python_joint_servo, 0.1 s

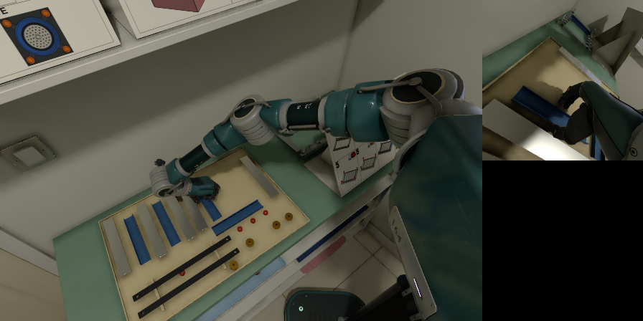R joints 60 33 -92 48 -108 95 -15, 511 -339 876, 0 0 -100, -81 -58 0, 40, tips 15 19 124, 23 75 125, 6 74 125, -10 40 66, -21 39 59. Torso joints 887. Base. Camera 302 147 1649, 9 -65 -76, -100 -5 -7
arm.servo_j([1.043, 0.568, -1.600, 0.844, -1.894, 1.662, -0.257])
arm.gripper.move(0.040)
arm.move_thumb(0.015, 0.019, 0.124)
arm.move_index(0.023, 0.075, 0.125)
arm.move_middle(0.006, 0.074, 0.125)
arm.move_ring(-0.010, 0.040, 0.066)
arm.move_little(-0.021, 0.039, 0.059)
torso.move(0.887)
base.move(0.000, 0.000, 0.000)

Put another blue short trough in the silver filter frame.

arm.servo_j([1.037, 0.561, -1.601, 0.831, -1.895, 1.655, -0.260])
arm.move_middle(0.006, 0.075, 0.125)
